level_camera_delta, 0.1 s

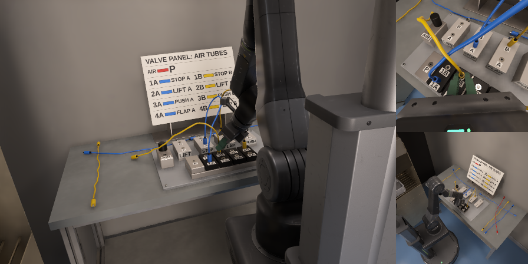R 50 443 925, -48 80 36, 59 0 80, 14. Base. Camera 523, -3 38 92, 100 7 0

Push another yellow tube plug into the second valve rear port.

R498504501500500500487 B500500500
